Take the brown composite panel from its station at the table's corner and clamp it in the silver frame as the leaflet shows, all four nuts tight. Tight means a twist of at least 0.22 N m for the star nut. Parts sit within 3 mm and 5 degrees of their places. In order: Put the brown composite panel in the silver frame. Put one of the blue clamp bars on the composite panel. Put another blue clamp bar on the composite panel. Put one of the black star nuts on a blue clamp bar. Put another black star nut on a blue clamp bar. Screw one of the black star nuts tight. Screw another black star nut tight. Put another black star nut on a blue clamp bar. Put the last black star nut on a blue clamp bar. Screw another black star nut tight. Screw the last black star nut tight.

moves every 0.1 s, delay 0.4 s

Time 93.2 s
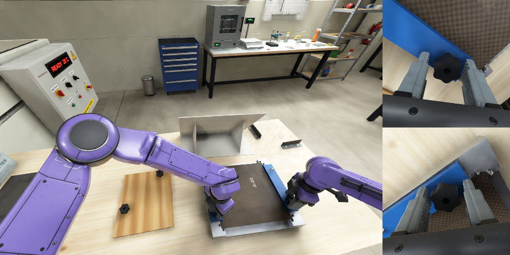C542 R604655308500600501477501403046e638570237 L528654300500600499564499423047e456555299

R500500500501433500500 L500501499500433500500
R500500500501432500500e500499500 L499501499500433500500e503497498
R500500500500432500500 L499501500500433500500
R500500500500435500500 L499500500500435500500
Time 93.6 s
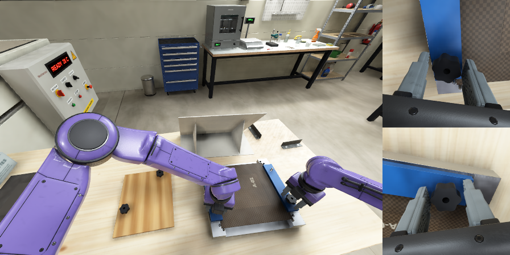C542 R604654308499600500554501416046e638571236 L528653301501600499600499492047e456554298

R499500500500449500500 L499500500500448500500
R499500500500465500460 L500500500500464500460
R499500500500480500460 L501500500500481500460
R500500499500490500460 L501499500500491500460
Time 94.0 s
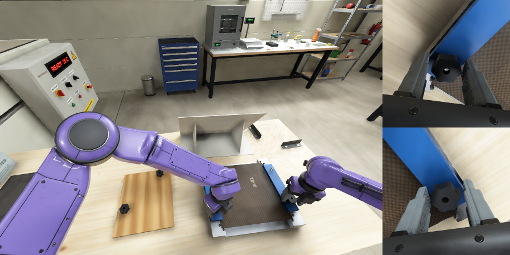C542 R605654308499600500598501481046e638571236 L528653301501600501575499566047e457553298

R501500499500496500490 L501499499500497500490
R501500499500499500490 L501499499500499500490
R500500499500500500490 L501499499500500500490
hold
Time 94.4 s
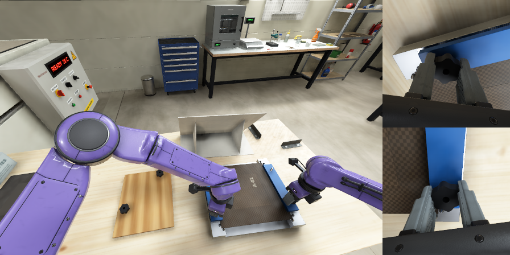C542 R604654309499600499595501531031e638572236 L528653301501600501533499594031e457553298

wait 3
R500500500500523500500 L501499499500522500500
R500501500500545500500 L500499499500545500500
R500501500500562500500e500496501 L500499499500562500500e499501501
R500501499500566500500 L499499499500567500500
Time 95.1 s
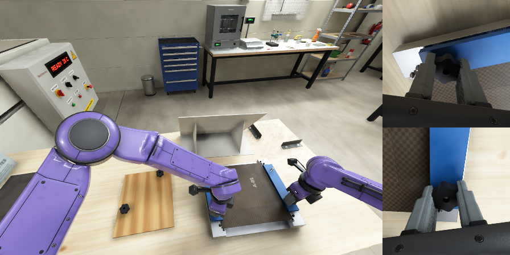C542 R604654308499600499594501534030e638572236 L528653301501600501530499595031e457553297

R500501499500567500500 L499499499500568500500
R500501499500567500500 L499499499500568501500
R500501499500567500500 L499499499500568501500
R500500499500568500500 L499500499500568501500e500500500
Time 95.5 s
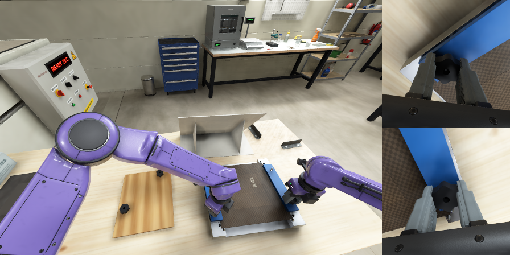C542 R604654308499600500599501484030e638572236 L528654301501600501572499569031e457553298

R500500499500568500500 L499500499500568500500
R500500499500568500500e499496503 L499499499500568500500
R501500499500567500500 L499500499500568500500
R501500499500567500500 L499500499501568500500
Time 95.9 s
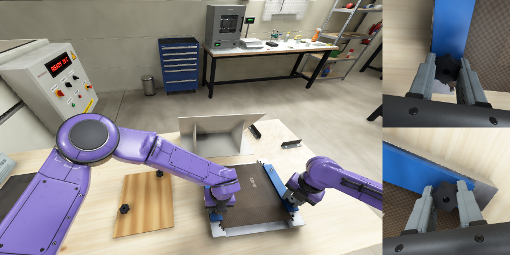C542 R604655308499600501557501418030e638571236 L528654300501600500600499496031e456554298

R501500499500567500500 L499500499501568500500
R501500500500567500500 L499500499501568500500
R501500499500567500500 L499500499501568500500e501498499
R501500499500567500500e499496502 L499499499501568500500
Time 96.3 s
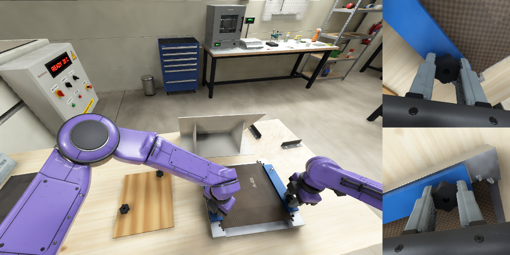C542 R604655308500600501480501402030e638570236 L528654300501600499566499425031e456555299

R501500499500568500500 L499499499501568500500
R501500499500568501500 L499499500501568500500
R501500499500568501500 L499499500501568500500
R501500499500567500500 L499499500500568500500
